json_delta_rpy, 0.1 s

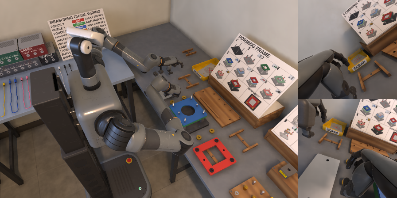R 495 130 70, 0 26 -96, 99 -15 -4, 13, tips 17 26 108, 26 67 109, 6 44 75, -13 40 67. L 612 290 112, 44 2 -90, -90 -7 -44, 40, tips 18 -9 117, 27 -87 124, 6 -44 75, -13 -40 67. Base. Camera 37 -649 1014, 25 63 -74, 92 -40 -3

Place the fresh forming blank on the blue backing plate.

{"right": {"position": {"x": -0.5, "y": 0.4, "z": -3.5}}, "left": {"position": {"x": -22.2, "y": -2.3, "z": -3.4}, "rotation": {"roll": -2.8, "pitch": 3.9, "yaw": 0.9}, "grip": 0.27, "thumb": {"thumb_x": 0.1, "thumb_y": -2.8, "thumb_z": -0.5}, "index": {"index_x": -0.2, "index_y": 2.3, "index_z": -1.7}}}
